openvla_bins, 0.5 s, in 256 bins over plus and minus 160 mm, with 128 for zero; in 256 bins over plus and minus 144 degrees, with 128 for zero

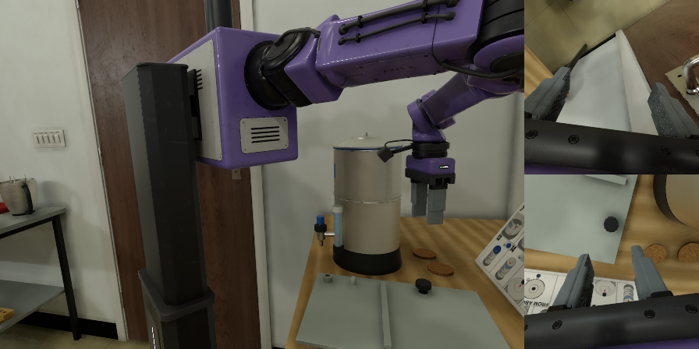R 348 84 632, 5 98 17, -5 -17 98, 46. L -58 -118 1183, 5 98 17, -54 -11 83, 94. Base. Camera 398, -6 -98 -17

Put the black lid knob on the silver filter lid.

131 194 140 128 128 128 126 128 128 128 128 128 128 255 128 128 128
